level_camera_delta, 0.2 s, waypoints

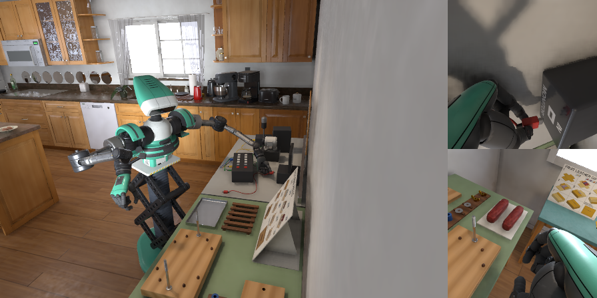R -380 626 937, 33 94 -7, -22 0 -98, 11, tips 17 28 106, 17 66 108, 6 44 74, -10 40 66, -22 40 59. L 278 854 1640, 29 3 -96, -5 -100 -4, 0, tips 15 -36 124, 16 -57 125, 7 -45 62, -10 -43 55, -22 -42 51. Base. Camera 899, -1 38 92, 100 3 0

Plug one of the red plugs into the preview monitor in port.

R500500500500500500499t500500500i500500500m500500500r500500500l500500499 L503500500499498510500t503476490i505524488m500500500r500501500l501501500 B500500500
